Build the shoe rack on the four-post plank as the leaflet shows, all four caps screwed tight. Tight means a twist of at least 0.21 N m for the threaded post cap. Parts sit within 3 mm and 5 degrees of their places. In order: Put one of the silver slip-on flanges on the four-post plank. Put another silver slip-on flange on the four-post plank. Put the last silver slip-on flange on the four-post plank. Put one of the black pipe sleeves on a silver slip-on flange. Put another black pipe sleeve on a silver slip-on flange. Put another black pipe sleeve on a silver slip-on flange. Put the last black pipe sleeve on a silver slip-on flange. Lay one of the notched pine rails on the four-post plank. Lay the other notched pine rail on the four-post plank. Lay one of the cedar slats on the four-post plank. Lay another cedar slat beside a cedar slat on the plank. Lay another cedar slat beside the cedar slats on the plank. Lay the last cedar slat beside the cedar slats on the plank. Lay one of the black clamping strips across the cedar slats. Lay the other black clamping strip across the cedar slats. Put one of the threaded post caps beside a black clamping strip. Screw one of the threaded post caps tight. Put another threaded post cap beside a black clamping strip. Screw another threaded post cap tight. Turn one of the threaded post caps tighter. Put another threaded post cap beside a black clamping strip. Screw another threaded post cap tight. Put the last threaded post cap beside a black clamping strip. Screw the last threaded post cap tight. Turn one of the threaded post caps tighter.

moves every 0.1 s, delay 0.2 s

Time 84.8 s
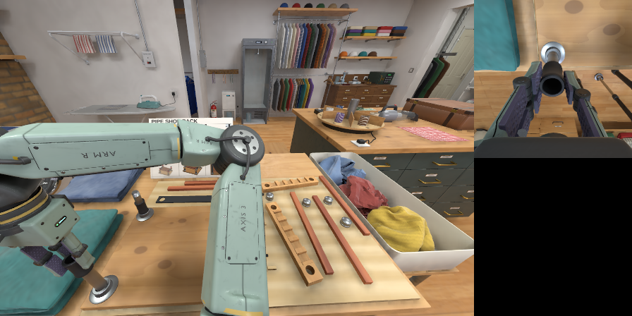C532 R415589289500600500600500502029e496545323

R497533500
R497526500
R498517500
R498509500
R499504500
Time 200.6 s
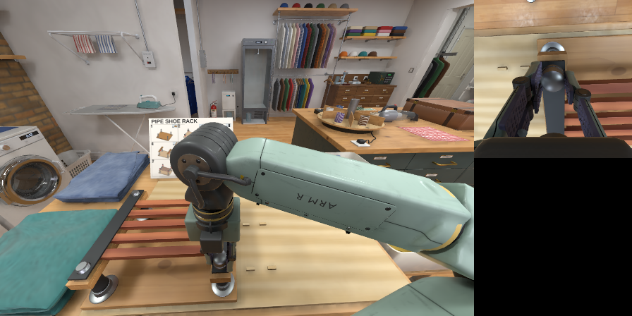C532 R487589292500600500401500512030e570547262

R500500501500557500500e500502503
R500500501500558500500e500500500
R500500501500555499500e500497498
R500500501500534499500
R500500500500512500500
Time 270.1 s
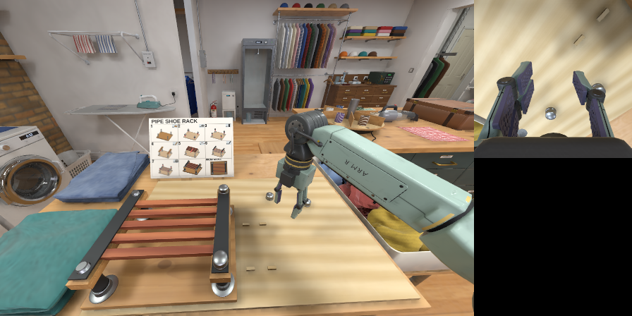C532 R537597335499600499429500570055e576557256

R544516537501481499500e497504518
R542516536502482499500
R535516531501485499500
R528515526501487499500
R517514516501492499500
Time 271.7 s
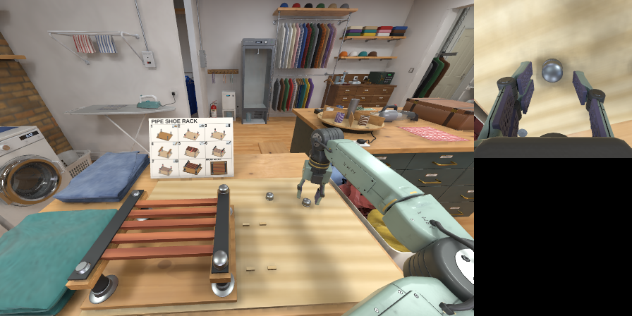C532 R567617361501600500405500533055e575568271

hold
R500501500
hold
hold
R500500500500500500460
R500500500500500500460
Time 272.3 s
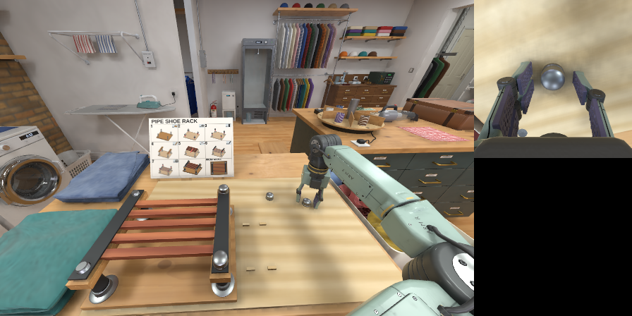C532 R567621361501600501406500533055e575570271

R500500500500500500460
R500500500500500500460
R500500500500500500460
hold
hold
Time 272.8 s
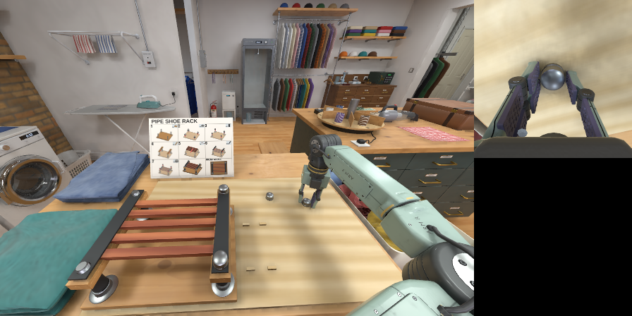C532 R567621361501600501406500533032e575570271

hold
R500498500
R499489500
R499477501
R500460501
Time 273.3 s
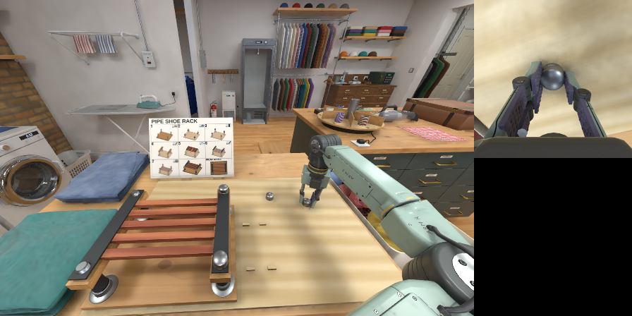C532 R567621361501600501406500533030e575570271

R501451500
R499455501500499500500
R499470501
R500485501
hold
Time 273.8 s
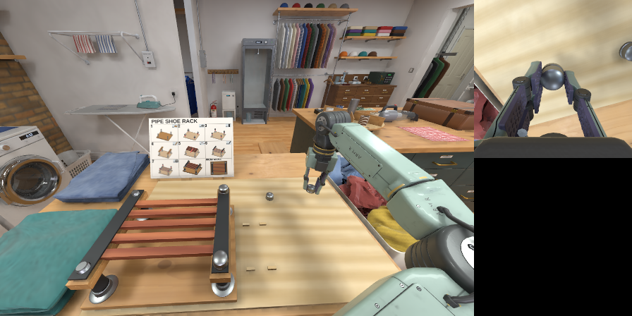C532 R567601361500600501405500532029e572561273

hold
hold
hold
R497489499500498500500
R492477498500494500500
R479469496500482500500
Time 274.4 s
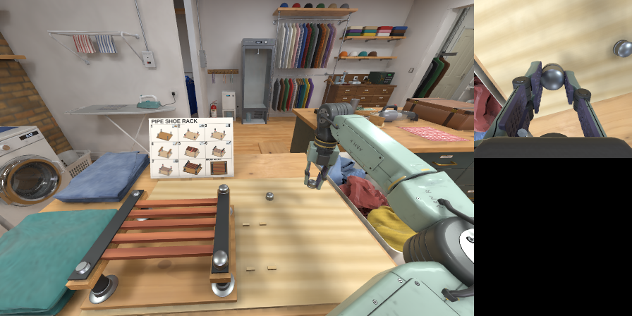C532 R566597361500600500405500532029e571559274

R465468494499469500500
R454478494499461500500
R446488494500455500500
R445495494500454501500e495497508
R445497494499453501500e493494510
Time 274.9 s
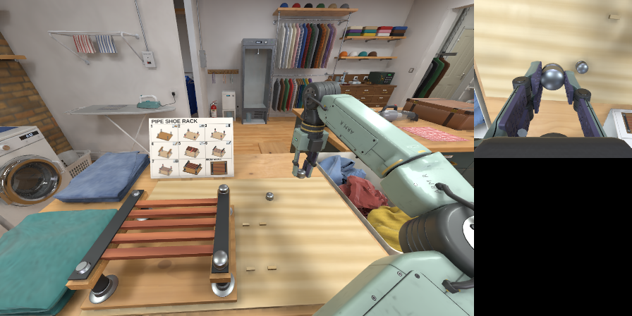C532 R549583359501600501402501481029e568553275

R444498494499453501500e492498515
R442499494500453501500
R443499494500453500500
R445499494499454500500e485495520
R444499493499453501500e482492521
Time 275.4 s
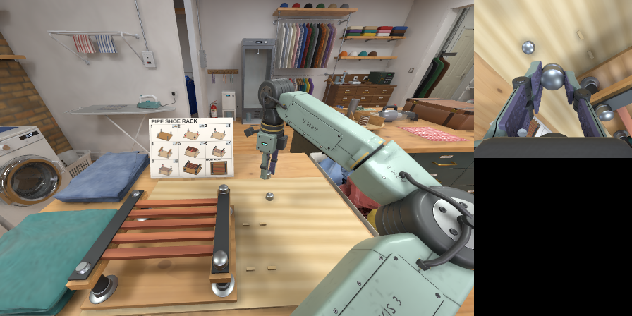C532 R518581355500600501453501412029e565552282

R443498492500453501500
R443498493500453501500
R442498495500452500500
R442498494500452500500e469502533
R443498493500453501500e468492525
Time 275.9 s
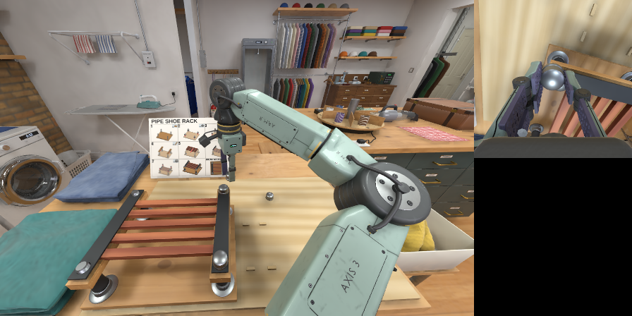C532 R488580352500600500539500408029e555551296

R445498493500453501500e466493524
R447499494500454501500e464502527
R446500495500454500500
R445500496500454500500e456503525
R443499494500452501500e455494518
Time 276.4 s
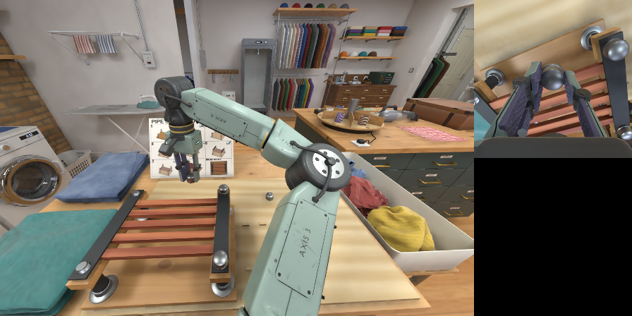C532 R457580348500600499596500473029e536551312

R444499494500453501500e454495515
R444499494501453501500e450502516
R445501495501454501500e450506514
R453506495500460500500
R464510495500469500500
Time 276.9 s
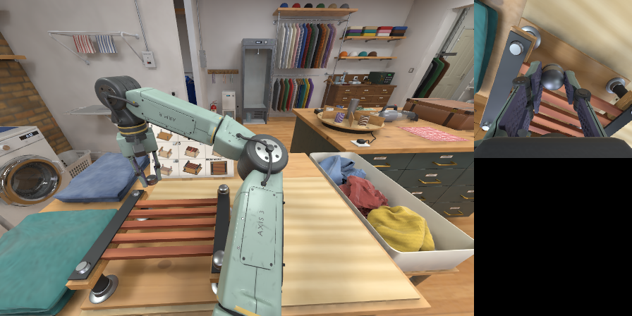C532 R426579345500600499581500559029e510551323

R480514497501482501500
R492515500501492501500
R499509501
hold
hold
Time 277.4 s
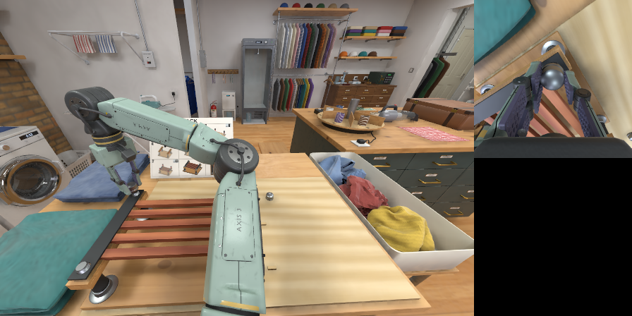C532 R412586344501600500551500586029e495555327

hold
R501502500500499500500
R502504500
R502504501
R501504501
R500504500
